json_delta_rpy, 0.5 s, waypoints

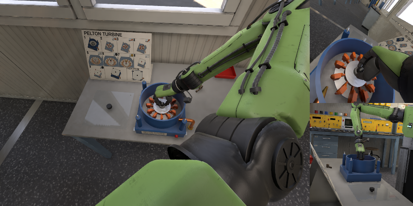R 373 -293 120, 0 0 -100, 77 64 1, 16, tips 14 29 124, 23 60 125, 6 60 125, -10 43 56. Base. Head -37 57. Camera 105 -42 693, 43 -33 -84, -61 -80 0

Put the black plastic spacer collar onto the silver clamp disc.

{"arm": {"position": {"x": -0.4, "y": -0.6, "z": -0.8}, "rotation": {"roll": 0.1, "pitch": 0.5, "yaw": 0.3}, "grip": 0.47, "thumb": {"thumb_x": 0.2, "thumb_y": -11.7, "thumb_z": 0.0}, "index": {"index_x": 0.1, "index_y": 16.7, "index_z": 0.1}, "middle": {"middle_x": 0.0, "middle_y": 19.5, "middle_z": -0.2}, "ring": {"ring_x": 0.0, "ring_y": -1.0, "ring_z": 5.0}}, "base": {"forward": 0.1, "left": 0.0, "turn_left": 0.0}}
